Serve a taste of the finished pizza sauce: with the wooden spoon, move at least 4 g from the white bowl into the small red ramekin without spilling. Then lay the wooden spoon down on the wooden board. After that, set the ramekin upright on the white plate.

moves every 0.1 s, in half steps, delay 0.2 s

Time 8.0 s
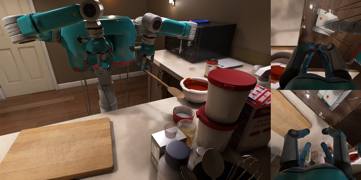C529 R464557400500600500597500525047t500470623i530500623m500530623r470500623e394518408 L509569439479597509403478508012t500510622i512500623m500485623r485500623e571535480

L539444518509470518500
L543448518509472518500
L548450511509472518500
L550454507507472520500
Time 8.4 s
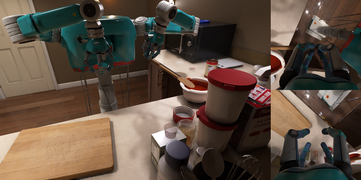C529 R464557400500600500597500525047t500470623i530500623m500530623r470500623e394518408 L517556443464593509408465484012t500510622i512500623m500485623r485500623e578531490

L555462506508474521500
L559470505511476522500
L560492507510480520500
L556514505507484520500
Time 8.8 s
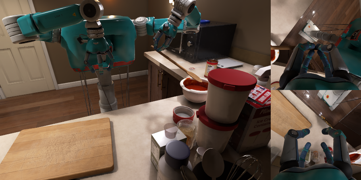C529 R464557400500600500597500525047t500470623i530500623m500530623r470500623e394518408 L528548444448585506420453463012t500510622i512500623m500485623r485500623e583529501

L544536502506488515500
L529550498504494509500
L516556498502500506500
L510554500501500504500
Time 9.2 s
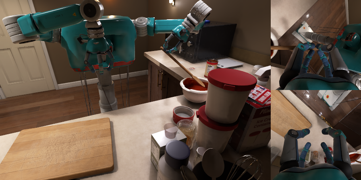C529 R464557400500600500597500525047t500470623i530500623m500530623r470500623e394518408 L539553445436577504431446452012t500510622i512500623m500485623r485500623e586533509

L510548500502500503500
L507538500
L503520500501500502500
L498506501499500498500
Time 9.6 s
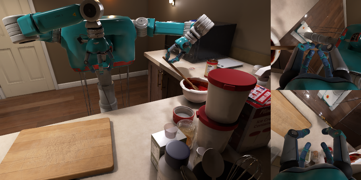C529 R464557400500600500597500525047t500470623i530500623m500530623r470500623e394518408 L542565444434575506433444451012t500510622i512500623m500485623r485500623e586539511

L489506506494500489500
L480512510490500477500
L472504513490500470500
L468492514488500467500t500477483i468500473m500534472r534500473
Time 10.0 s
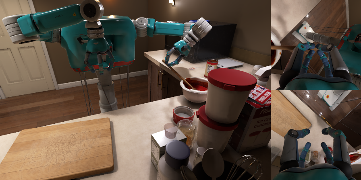C529 R464557400500600500597500525047t500470623i530500623m500530623r470500623e394518408 L541568444438578504430447452011t500510622i512500623m500485623r485500623e586540512

L465490514486500465500t500475480i465500468m500537467r537500468
L465498514485500464500t500472477i462500463m500539462r540500463
L467512512485500464500t500471476i461500461m500541460r541500461
L471526512486500465500
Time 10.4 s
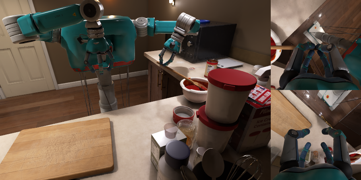C529 R464557400500600500597500525047t500470623i530500623m500530623r470500623e394518408 L534569447459591496418462457011t500510622i512500623m500485623r485500623e587535513

L478540511486500465500
L483548510486500465500
L488552507489500468500
L492546503490500473500
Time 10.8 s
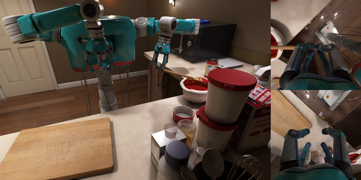C529 R464557400500600500597500525047t500470623i530500623m500530623r470500623e394518408 L529577449485598486411480460011t500510622i512500623m500486623r486500623e586534509

L497526502494500485500
L500506503498500494500
hold
hold
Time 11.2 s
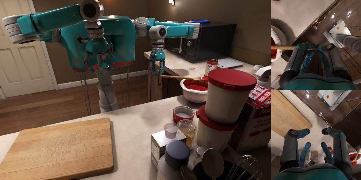C529 R464557400500600500597500525047t500470623i530500623m500530623r470500623e394518408 L528585449500598480408492461011t500510622i512500623m500485623r486500623e584538505

hold
hold
hold
hold
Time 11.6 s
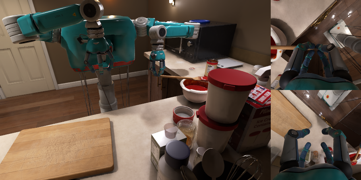C529 R464557400500600500597500525047t500470623i530500623m500530623r470500623e394518408 L528585449501598480408493461011t500510622i512500623m500485623r486500623e584538504

hold
hold
hold
hold
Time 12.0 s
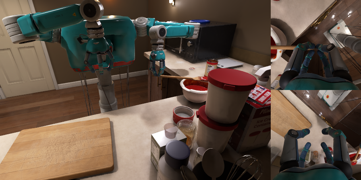C529 R464557400500600500597500525047t500470623i530500623m500530623r470500623e394518408 L528585449500598480408493461011t500510622i512500623m500485623r486500623e584538504

hold
hold
hold
hold
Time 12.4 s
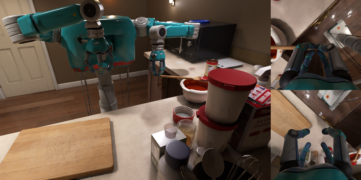C529 R464557400500600500597500525047t500470623i530500623m500530623r470500623e394518408 L528585449500598480408493461011t500510622i512500623m500485623r486500623e584538504

L490496500500508500500
L480494497502516499500
L474494492502524499500
L474494489502528499500
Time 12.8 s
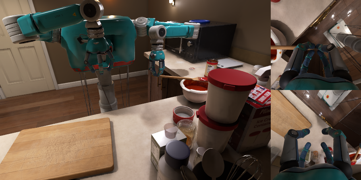C529 R464557400500600500597500525047t500470623i530500623m500530623r470500623e394518408 L527585449500598481407492464011t500510622i512500623m500485623r486500623e584538504

L476494488502530499500
L479494488502530499500
L482494486500530497500
L485494484500530497500
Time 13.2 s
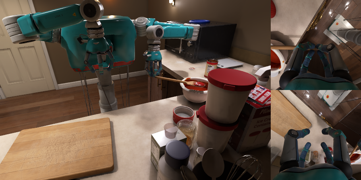C529 R464557400500600500597500525047t500470623i530500623m500530623r470500623e394518408 L522585446496598483401494485011t500510622i512500623m500485623r486500623e582539498

L487494480502530499500
L489492478501530502500
L493490480499526508500
L498488484496522518500
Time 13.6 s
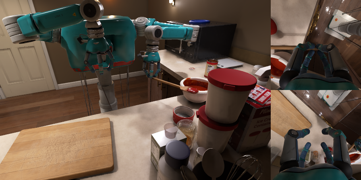C529 R464557400500600500597500525047t500470623i530500623m500530623r470500623e394518408 L519584442493599485400494508011t500510622i512500623m500486623r486500623e579540494

L503488490498514527500
L506488495497504532500
L508488497495500534500
L508488497494498535500
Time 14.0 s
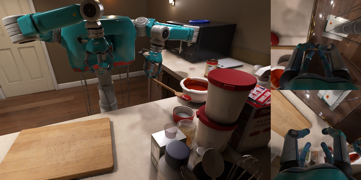C529 R464557400500600500597500525047t500470623i530500623m500530623r470500623e394518408 L518582438476596486405479521011t500510622i512500623m500486623r486500623e580541496

L507488500492496536500
L506490501489494536500
L506490501488494534500
L506490501488494534500e510516550
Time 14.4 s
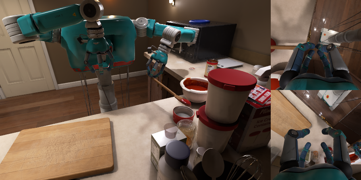C529 R464557400500600500597500525047t500470623i530500623m500530623r470500623e394518408 L519581437451585481413455521011t500510622i512500623m500486623r486500623e584545506

L505492504488492534500
L505492504487492532500
L504492502487492532500
L504494502487492532500
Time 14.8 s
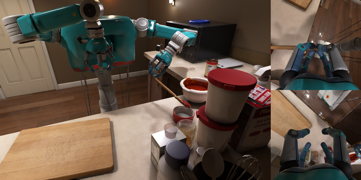C529 R464557400500600500597500525047t500470623i530500623m500530623r470500623e394518408 L520579437433568470426436522011t500510622i512500623m500486623r486500623e586550517

L504494502487492532500
L504492502486490531500
L501492502484490532500
L500494500485490534500
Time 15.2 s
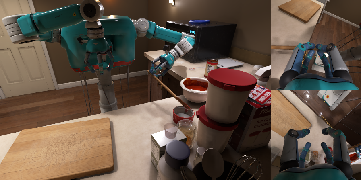C529 R464557400500600500597500525047t500470623i530500623m500530623r470500623e394518408 L521578437421546460442422525011t500510622i512500623m500486623r486500623e585558526

L501494502487490532500
L501494502486490531500
L501492502486490531500
L501494502489490528500
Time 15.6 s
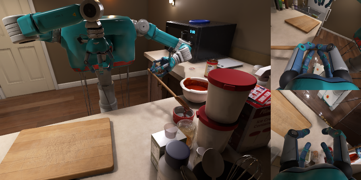C529 R464557400500600500597500525047t500470623i530500623m500530623r470500623e394518408 L521576437416521450461413530011t500510622i512500623m500486623r486500623e581569533

L501496502491492522500
L498496501494494515500
L498496501496496508500
hold
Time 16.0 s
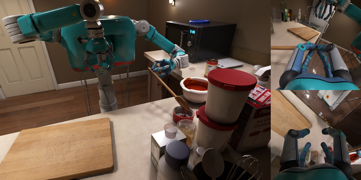C529 R464557400500600500597500525047t500470623i530500623m500530623r470500623e394518408 L522576436417501444475410535011t500510622i512500623m500486623r486500623e574581538

hold
L498496501
hold
hold
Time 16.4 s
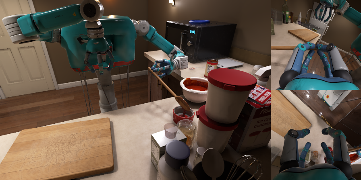C529 R464557400500600500597500525047t500470623i530500623m500530623r470500623e394518408 L522575436418498443477409535011t500510622i512500623m500486623r486500623e573583539

hold
hold
hold
hold
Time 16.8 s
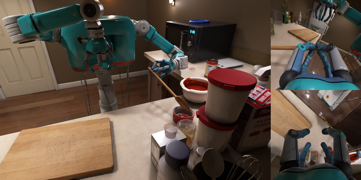C529 R464557400500600500597500525047t500470623i530500623m500530623r470500623e394518408 L522575436418498443477409535011t500510622i512500623m500486623r486500623e573583539

hold
hold
hold
hold
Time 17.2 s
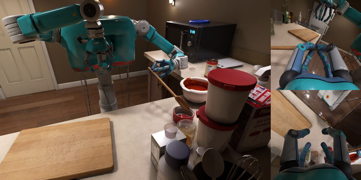C529 R464557400500600500597500525047t500470623i530500623m500530623r470500623e394518408 L522575436418498443477409535011t500510622i512500623m500486623r486500623e573583539

hold
hold
hold
hold
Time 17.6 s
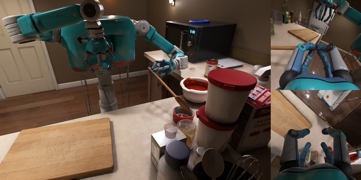C529 R464557400500600500597500525047t500470623i530500623m500530623r470500623e394518408 L522575436418498443477409535011t500510622i512500623m500486623r486500623e573583539

hold
hold
L502496503502504493500
L505494506504510485500
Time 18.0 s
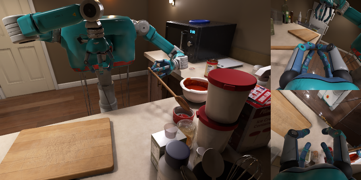C529 R464557400500600500597500525047t500470623i530500623m500530623r470500623e394518408 L522575436418498443477409535011t500510622i512500623m500486623r486500623e573583539

L509494508506514478500
L510496507508516474500
L512496509507518472500
L511496512507518470500
